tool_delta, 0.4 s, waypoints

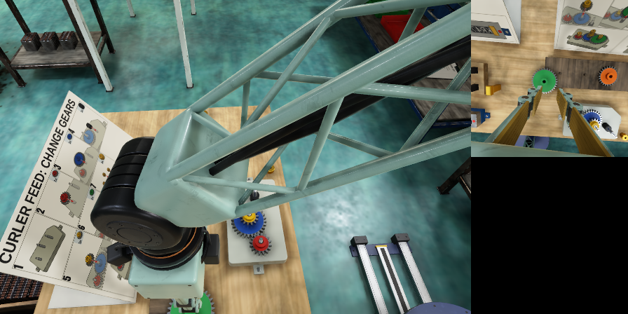R -85 590 156, 1 100 1, 0 -1 100, 42. Base. Camera 719, 0 78 62, 100 1 0

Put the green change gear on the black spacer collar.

R514478540501501500500
